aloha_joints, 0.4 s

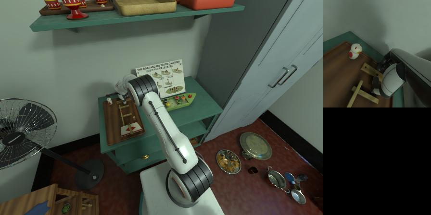R joints -14 54 74 -32 20 32, 832 184 6, 0 0 -100, 100 2 0, 11, tips 25 43 154, 25 89 156, 9 62 105, -14 57 94, -30 55 84. Torso joints 505. Base. Camera 15 130 788, 61 -23 -76, -35 -94 0
[-0.245, 0.944, 1.294, -0.566, 0.342, 0.557, 0.08, 0.025, 0.043, 0.154, 0.025, 0.089, 0.156, 0.009, 0.062, 0.105, -0.014, 0.057, 0.094, -0.030, 0.055, 0.084, 0.505, 0.000, 0.000, 0.000]

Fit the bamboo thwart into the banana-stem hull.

[-0.245, 0.949, 1.291, -0.559, 0.347, 0.549, 0.00, 0.025, 0.045, 0.154, 0.025, 0.085, 0.155, 0.009, 0.061, 0.096, -0.014, 0.057, 0.086, -0.029, 0.057, 0.077, 0.505, 0.000, 0.000, 0.000]
